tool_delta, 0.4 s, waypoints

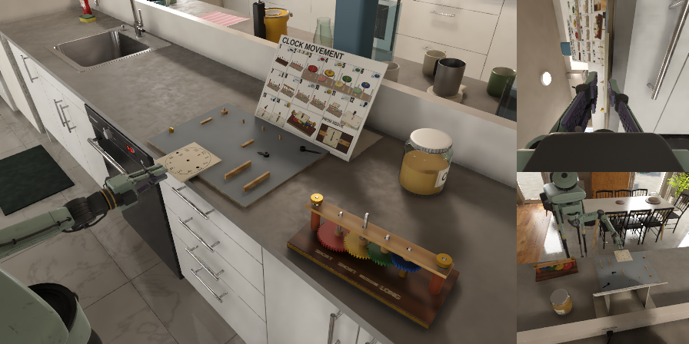R -325 701 942, 75 -1 66, 0 100 0, 18. Base. Camera 719, -3 60 80, 100 5 0

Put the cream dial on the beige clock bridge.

R500501529500500500500
